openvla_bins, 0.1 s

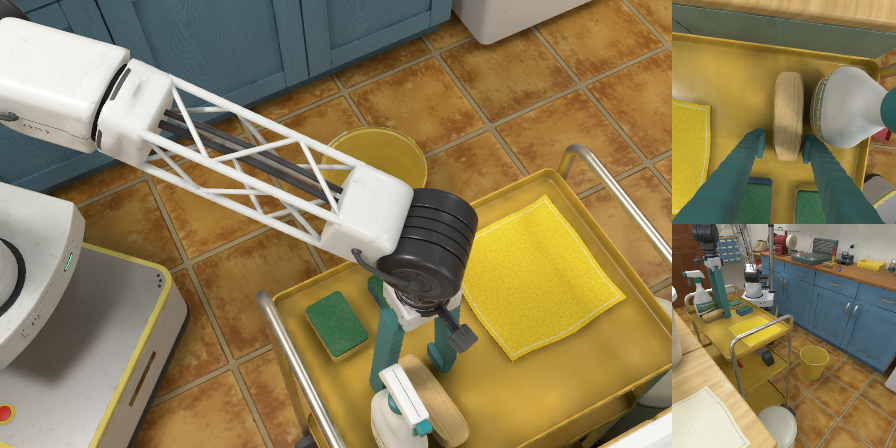R 116 218 1164, 5 48 88, -89 42 -18, 68. Camera 1963, -5 -48 -87

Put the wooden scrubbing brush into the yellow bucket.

128 128 128 128 128 128 37
